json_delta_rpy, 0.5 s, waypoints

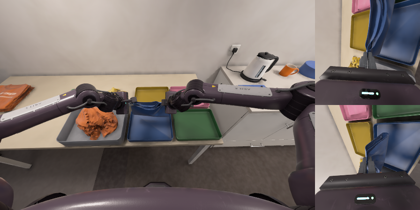R 565 -42 253, 61 25 -75, -78 2 -63, 4. L 561 156 254, 61 -23 -76, -79 -5 -62, 3. Base. Head 0 50. Camera 134 2 756, 64 0 -77, 0 -100 0

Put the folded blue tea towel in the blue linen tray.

{"right": {"position": {"x": 37.4, "y": 1.8, "z": -99.4}, "rotation": {"roll": -7.9, "pitch": -9.6, "yaw": 2.5}, "grip": 0.01}, "left": {"position": {"x": 30.8, "y": 2.6, "z": -99.2}, "rotation": {"roll": 8.6, "pitch": -8.6, "yaw": -3.2}, "grip": 0.00}, "base": {"forward": -0.1, "left": -0.1, "turn_left": 0.0}}
